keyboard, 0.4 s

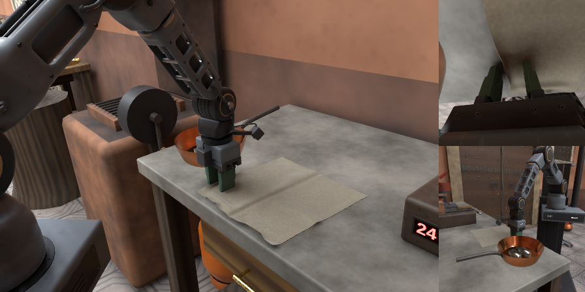R -34 438 786, -1 100 1, 60 1 -80, 36. Camera 452, -3 41 91, 100 8 0

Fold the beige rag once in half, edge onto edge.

> f1 x7
